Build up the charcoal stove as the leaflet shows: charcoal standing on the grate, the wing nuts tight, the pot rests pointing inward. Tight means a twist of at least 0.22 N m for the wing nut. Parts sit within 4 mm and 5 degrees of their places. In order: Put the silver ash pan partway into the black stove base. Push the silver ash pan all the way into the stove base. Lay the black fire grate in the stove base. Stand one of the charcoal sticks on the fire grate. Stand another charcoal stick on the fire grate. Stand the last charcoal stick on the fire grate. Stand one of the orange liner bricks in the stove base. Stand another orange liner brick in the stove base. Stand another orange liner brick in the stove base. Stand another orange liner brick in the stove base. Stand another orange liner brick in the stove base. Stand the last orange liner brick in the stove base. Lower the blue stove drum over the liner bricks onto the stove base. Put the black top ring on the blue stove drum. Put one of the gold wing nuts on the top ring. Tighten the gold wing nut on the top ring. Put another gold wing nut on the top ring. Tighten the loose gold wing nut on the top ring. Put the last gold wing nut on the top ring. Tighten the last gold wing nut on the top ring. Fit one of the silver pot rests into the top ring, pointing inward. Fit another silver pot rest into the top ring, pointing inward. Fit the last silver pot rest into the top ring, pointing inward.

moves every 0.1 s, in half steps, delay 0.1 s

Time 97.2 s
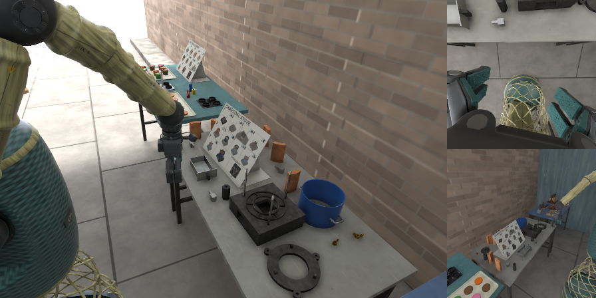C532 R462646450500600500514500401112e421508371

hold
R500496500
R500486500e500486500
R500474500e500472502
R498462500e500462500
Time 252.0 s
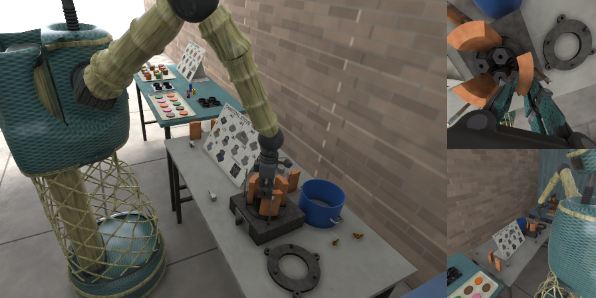C532 R545666449504600499479500402023e484505430

hold
R498496502
hold
hold
R498506500
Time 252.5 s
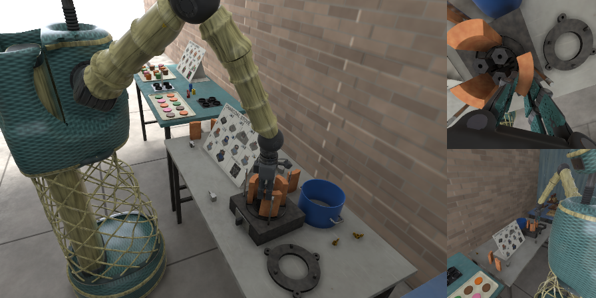C532 R545667449503600499479500402023e484506431

R496514500
R498516500
R500512502
R498508502
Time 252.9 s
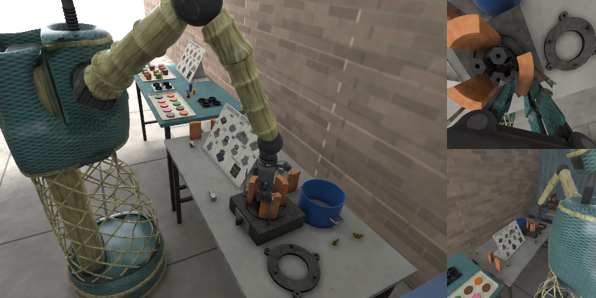C532 R545670449503600499479500402023e487508431

R498504502
R498504502
hold
R500504500
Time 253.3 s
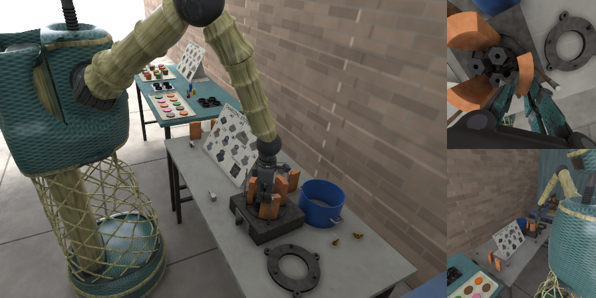C532 R545671449504600499479500402023e487508433

hold
hold
R500506500500500502515
R500506500500500502509
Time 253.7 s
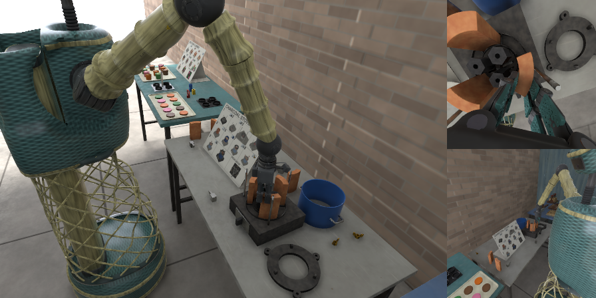C532 R545671449504600499479500402023e487508432

hold
hold
R498496500
hold
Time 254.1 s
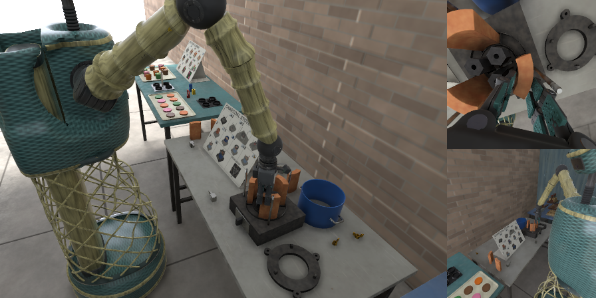C532 R545672449503600499479500402032e488509432

hold
R500500502
hold
hold
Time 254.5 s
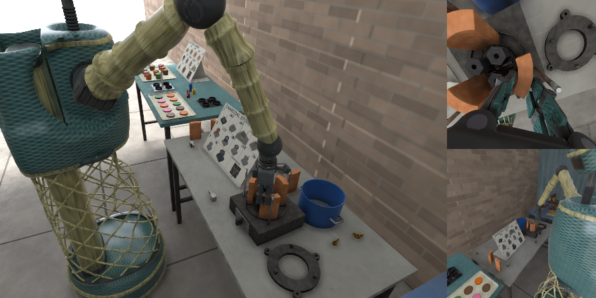C532 R545672449503600499479500402032e488509432

R498478502
R498458502
R500432502e458464479
R502418506500498500519
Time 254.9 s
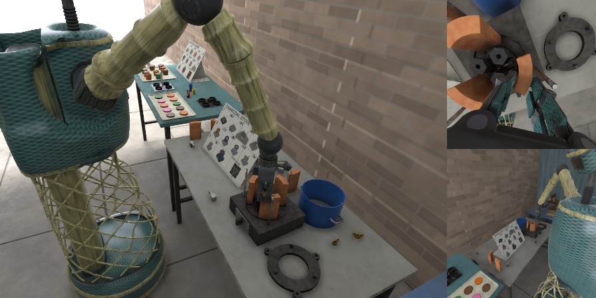C532 R545666449503600499479500402032e482503430

R522426532500490500500
R545444565500480502500
R563470585500472504500e526518516
R571492593500468502500e544534521
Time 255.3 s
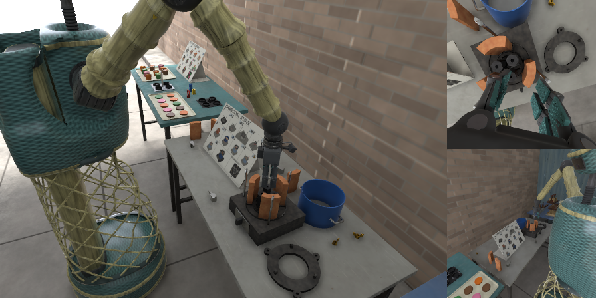C532 R550652456504600500487500401051e479500430

R571500595500466500500
R571500599500466500500
R571502603500466502500
R571508603502466502500e555554545
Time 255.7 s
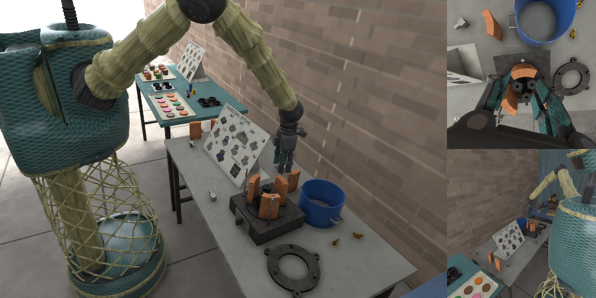C532 R567651479501600500515499401051e493510441

R567528595502468500500e557562547
R561550583502472500500e559568553
R553560575502476498500e555568553
R545560567500478498500
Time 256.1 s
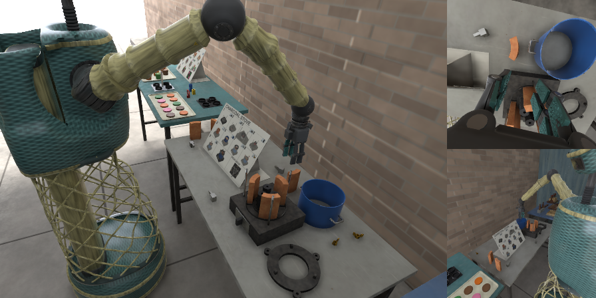C532 R582658499499600500538500407051e505524453

R533552550500482498500
R523544536502488498500
R516532522502492498500
R510522512
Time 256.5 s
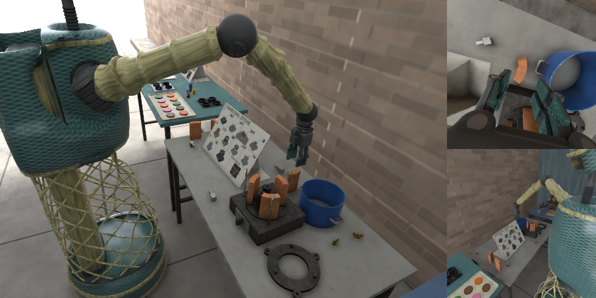C532 R588669509499600500548500412051e512534461

R504512506
hold
hold
R498498500500498500500
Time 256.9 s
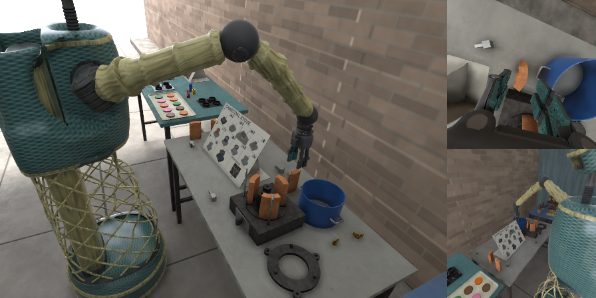C532 R590672511500600500549500413051e512535462

hold
R500500498500500500500
hold
hold
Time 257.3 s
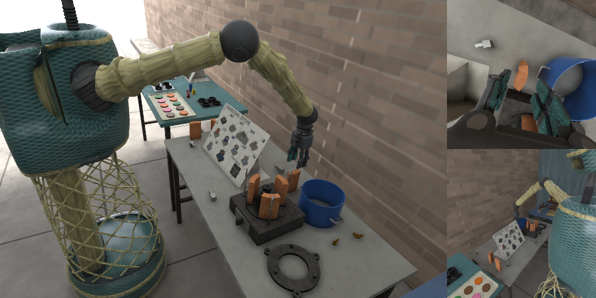C532 R590672510500600500550500413051e512535462

R498514502
R498532502
R498548500
R498554500e514536508
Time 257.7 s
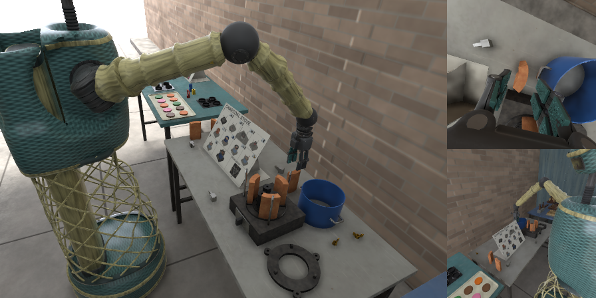C532 R589675510500600500550500413051e513537462

R498552500e512534506
R500542500e512530510
R500530502e508522506
R498520502e504514502
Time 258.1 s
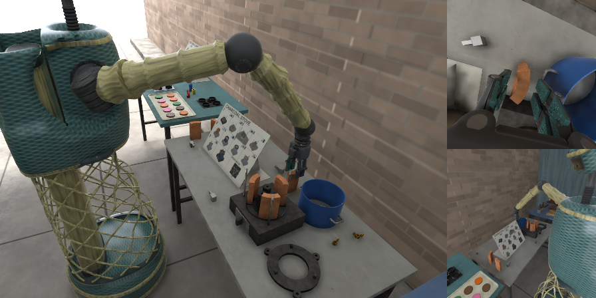C532 R590687510500600500550500413051e516546465

Re502506500
R498502500
hold
R498498500500500500463
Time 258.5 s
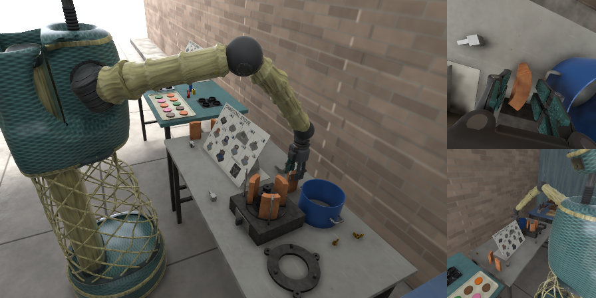C532 R589689510500600500550500413051e517547465

hold
hold
hold
hold
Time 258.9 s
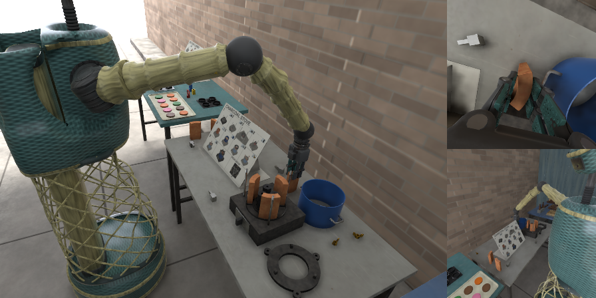C532 R589689510500600500550500413027e517547465

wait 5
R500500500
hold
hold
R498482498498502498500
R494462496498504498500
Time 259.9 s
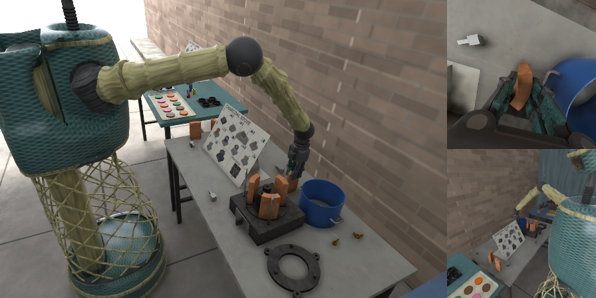C532 R589688510500600500549500413027e516545465

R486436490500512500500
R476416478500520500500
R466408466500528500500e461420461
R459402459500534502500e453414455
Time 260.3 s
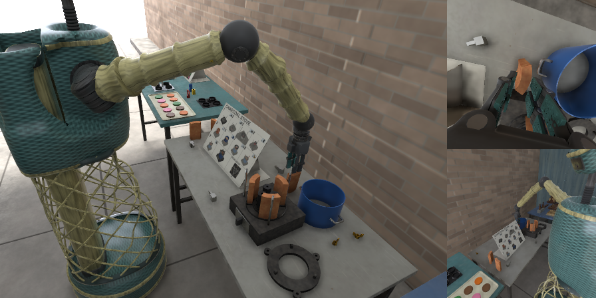C532 R585672505501600500536500407029e510531459

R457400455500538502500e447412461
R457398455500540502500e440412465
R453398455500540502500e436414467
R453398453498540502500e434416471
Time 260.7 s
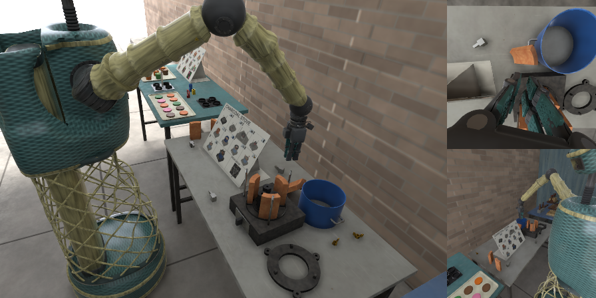C532 R577653496501600501512501401014e501516453

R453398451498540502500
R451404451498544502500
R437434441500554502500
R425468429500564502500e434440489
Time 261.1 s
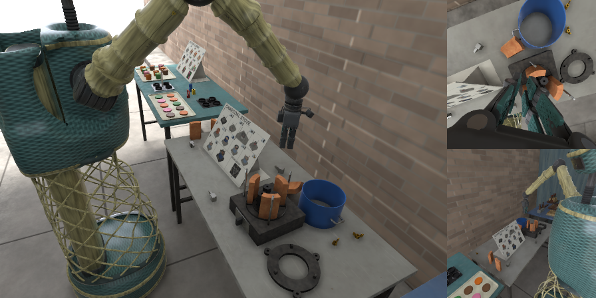C532 R566632486501600501479501402014e485498447

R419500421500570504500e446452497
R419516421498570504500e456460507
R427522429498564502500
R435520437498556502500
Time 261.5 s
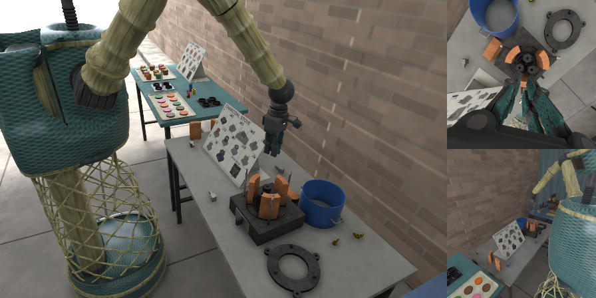C532 R547633467501600501430501429014e470485446

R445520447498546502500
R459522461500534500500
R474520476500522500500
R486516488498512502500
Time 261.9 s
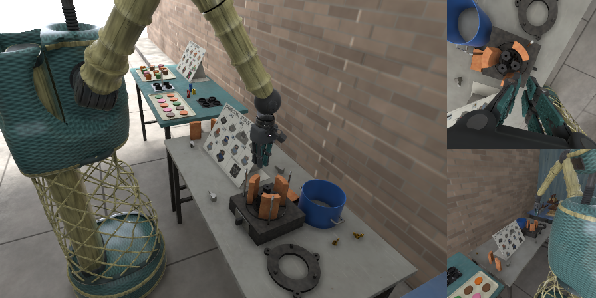C532 R538638458501600501414501449014e468482447

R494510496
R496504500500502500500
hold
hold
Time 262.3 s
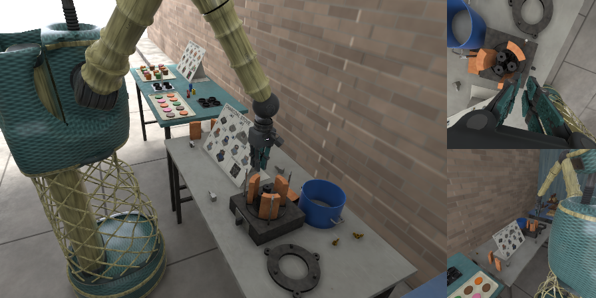C532 R537639457500600500412500453014e469483448

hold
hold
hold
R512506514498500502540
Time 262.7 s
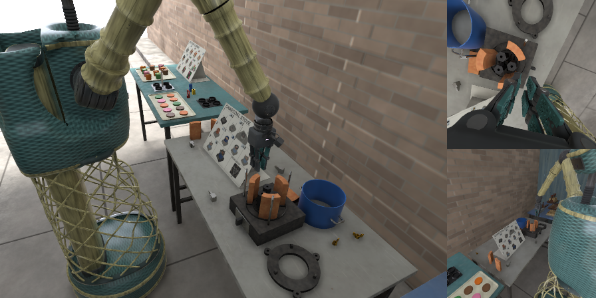C532 R537640457500600500412500452014e469483448

R526514530498500502540e532518520
R543526549498500504540
R555532557498500504540
R567540571498500504522
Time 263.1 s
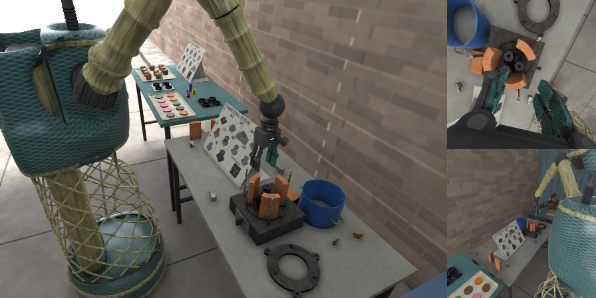C532 R544644465498600499412497453062e475486453

R575542581498498504500
R577544585496498506500e569564563
R577546583496500506500
R577550583498500504500
